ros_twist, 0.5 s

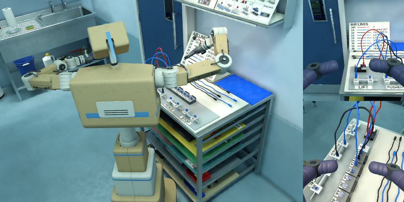R 441 -372 346, 39 71 -59, 88 -48 -1, 40, tips 0 -29 130, 0 28 131. L 476 203 375, 64 -76 -9, -76 -64 1, 40, tips 0 29 130, 0 -28 130. Base. Camera -1179 -370 1157, 80 14 -58, 9 -99 -10

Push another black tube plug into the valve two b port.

right_twist: {linear: {x: -0.041, y: -0.191, z: -0.127}, angular: {x: -0.44, y: 0.27, z: -0.11}}
right_gripper: {position: 0.040}
right_thumb: {thumb_x: 0.000, thumb_y: 0.000, thumb_z: 0.000}
right_index: {index_x: 0.000, index_y: 0.000, index_z: 0.000}
left_twist: {linear: {x: 0.000, y: 0.000, z: 0.000}, angular: {x: 0.00, y: 0.00, z: 0.00}}
left_gripper: {position: 0.040}
left_thumb: {thumb_x: 0.000, thumb_y: 0.000, thumb_z: 0.000}
left_index: {index_x: 0.000, index_y: 0.000, index_z: 0.000}
cmd_vel: {linear: {x: 0.000, y: 0.000}, angular: {z: 0.000}}
